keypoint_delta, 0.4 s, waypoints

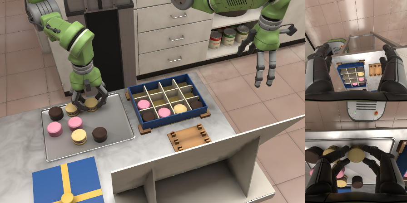R -197 718 637, 0 100 0, 95 0 32, 30, tips 18 -23 146, 18 23 146, -18 24 146, -18 -24 146. L 323 595 684, 0 100 0, 16 0 -99, 126, tips 19 73 147, 18 -74 146, -18 -74 146, -18 74 146. Base. Camera 1630, 1 75 67, 100 -1 0

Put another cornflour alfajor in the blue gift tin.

R500500500522499508479499493t500515495i500479492m500479492r500521493 L500500500i500500500m500500500r500500500 B500500500
